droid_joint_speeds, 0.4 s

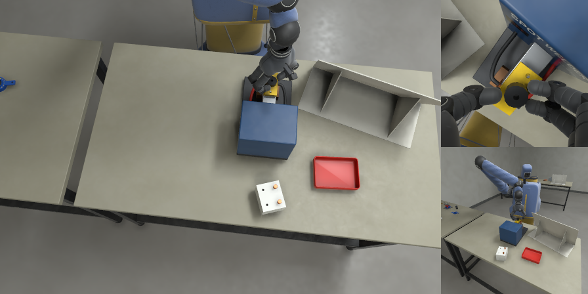R joints 137 13 -111 121 -58 33 -97, 551 76 161, 1 0 -100, 43 -90 0, 34, tips 0 -29 158, 15 27 160, -15 27 160. Torso joints 495. Base. Camera 1124 -106 1192, -32 0 -95, 3 100 -1

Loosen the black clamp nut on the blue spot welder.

[-0.10, 0.03, 0.12, -0.02, -0.16, -0.02, 1.79, 0.78, 0.000, 0.000, 0.000, 0.000, 0.000, 0.000, 0.000, 0.000, 0.000, -0.004, 0.000, 0.000, 0.000]
